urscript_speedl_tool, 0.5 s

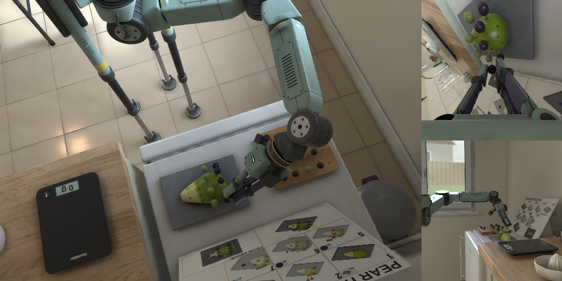R 9 746 122, -62 68 -39, 77 62 -15, 15. Base. Camera 1699, -6 94 32, 100 6 0

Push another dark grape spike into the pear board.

speedl(in_tool([0.012, -0.001, 0.012, 0.00, 0.00, 0.00]), a=5)
rq_move(230)
set_base([0.000, 0.000, 0.000])
